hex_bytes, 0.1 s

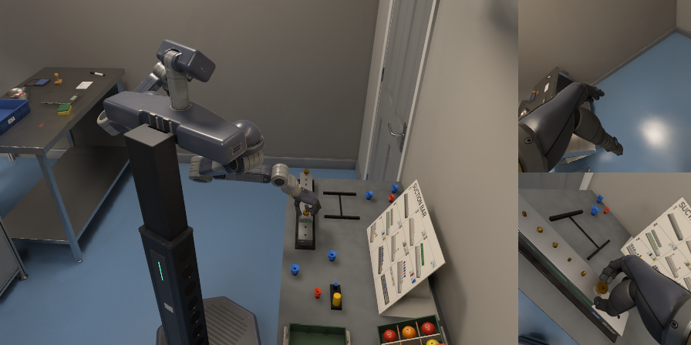R 169 1091 1310, -1 100 0, 99 0 15, 34, tips 15 22 124, 23 71 125, 6 71 125, -10 40 66, -21 39 60. L -399 839 1808, 0 100 0, -1 0 -100, 96, tips 15 12 123, 21 -106 124, 4 -106 125, -13 -107 122, -28 -104 102. Base. Camera 2023, -1 56 83, 100 2 0

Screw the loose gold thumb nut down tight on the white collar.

800800800800800800C297FF8478008007B38008007BA800800800800800800800800800800800800800000800800800800800800800800800800800800800800800800800800
